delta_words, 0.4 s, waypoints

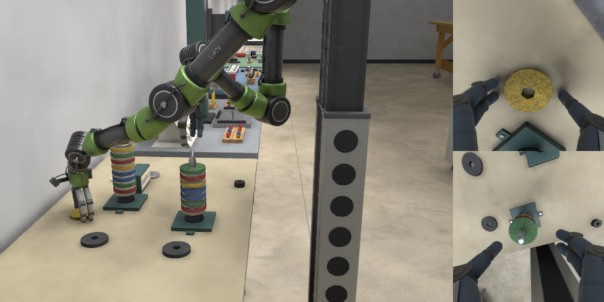R -109 364 1345, 0 100 -1, 27 1 96, 84, tips 0 -50 145, 12 51 147, -12 51 147. L -461 614 1390, 1 100 0, -52 0 85, 93, tips 0 56 146, 12 -55 146, -12 -54 147. Base. Camera 631, 0 29 96, 100 1 0

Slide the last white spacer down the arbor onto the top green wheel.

R left 66 down 6 away 162 cw 12 close 3t500501500i500497500m500497500 L away 1 open 1t500500500i500500500m500500500 B500500500
